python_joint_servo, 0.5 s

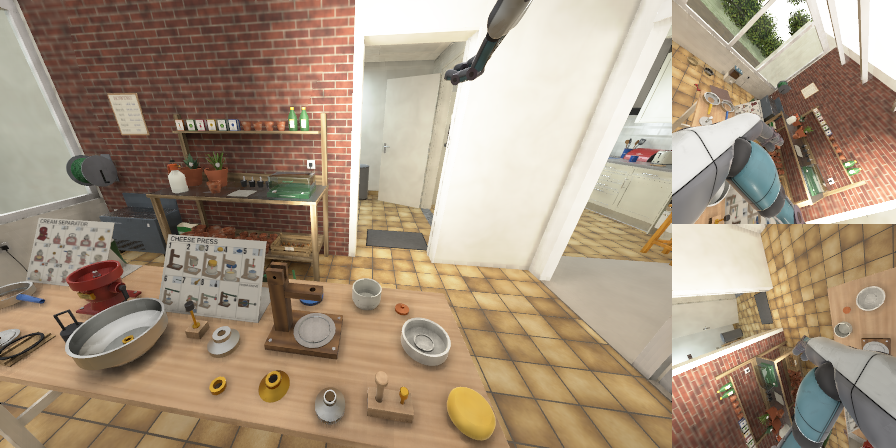R joints 29 133 27 108 -78 41 14, 696 -319 867, 91 37 18, 31 -36 -88, 119, tips 21 -45 130, 30 159 130, 6 160 131. L joints 51 71 34 125 68 -81 119, 567 490 727, 80 -59 -12, -56 -80 20, 119, tips 21 13 152, 30 -130 154, 6 -130 154. Torso joints 460. Base. Camera 217 -17 673, 90 -17 -40, -18 -98 0
right.servo_j([0.512, 2.326, 0.465, 1.893, -1.367, 0.723, 0.251])
right.gripper.move(0.119)
right.move_thumb(0.021, -0.045, 0.130)
right.move_index(0.030, 0.159, 0.130)
right.move_middle(0.006, 0.160, 0.131)
left.servo_j([0.887, 1.236, 0.588, 2.190, 1.185, -1.422, 2.085])
left.gripper.move(0.119)
left.move_thumb(0.021, 0.013, 0.152)
left.move_index(0.030, -0.130, 0.154)
left.move_middle(0.006, -0.130, 0.154)
torso.move(0.460)
base.move(0.000, 0.000, 0.000)

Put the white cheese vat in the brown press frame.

right.servo_j([0.579, 2.123, 0.343, 1.888, -1.004, 0.587, 0.407])
right.move_index(0.030, 0.159, 0.131)
left.servo_j([0.887, 1.237, 0.586, 2.190, 1.185, -1.422, 2.086])
